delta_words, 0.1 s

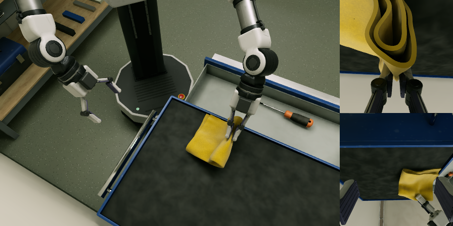R -211 650 383, 50 83 -24, 43 0 90, 96. L 145 710 315, -27 79 -56, 90 0 -43, 8. Camera 1766, -5 88 48, 100 5 0

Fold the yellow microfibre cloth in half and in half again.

R right 0 L right 25 down 17 near 10 tipnear 1 ccw 3 tipleft 4 close 3
